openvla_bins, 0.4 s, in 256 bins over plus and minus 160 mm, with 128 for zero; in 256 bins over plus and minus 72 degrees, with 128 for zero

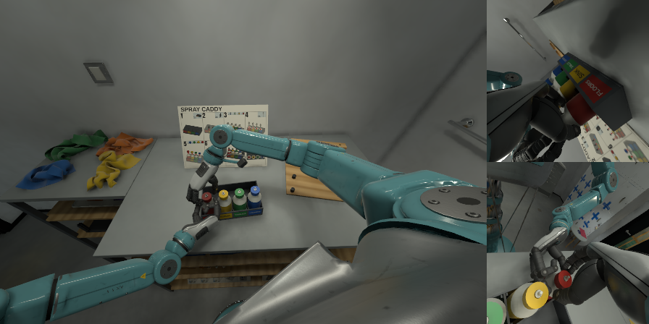R -126 118 566, 0 71 70, -75 47 -47, 43, tips 15 17 125, 24 76 125, 6 76 125. L -127 142 589, -14 -64 76, -99 10 -10, 19, tips 14 -23 124, 15 -72 125, 6 -43 74. Base. Head -32 45. Camera 616, 0 -71 -70

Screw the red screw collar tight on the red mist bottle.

128 129 128 128 128 128 115 128 128 128 128 128 128 128 128 128 128 133 132 128 128 128 3 131 102 118 132 154 118 128 128 125 128 128 128 128 128
